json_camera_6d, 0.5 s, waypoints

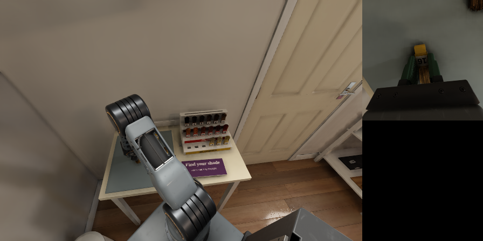R -253 202 882, -2 42 91, 100 -3 4, 24. Base. Head -48 44. Camera 784, 0 -72 -70
{"arm": {"position": [-0.253, 0.202, 0.882], "rotation": [-0.045, -0.909, 0.414, 0.999, -0.032, 0.038], "gripper": 0.024}, "base": [0.000, 0.000, 0.000], "head": [-0.835, 0.773]}

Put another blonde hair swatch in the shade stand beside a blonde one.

{"arm": {"position": [-0.250, 0.186, 0.866], "rotation": [-0.025, -0.910, 0.414, 0.999, -0.014, 0.031], "gripper": 0.014}, "base": [0.000, 0.000, 0.000], "head": [-0.836, 0.773]}
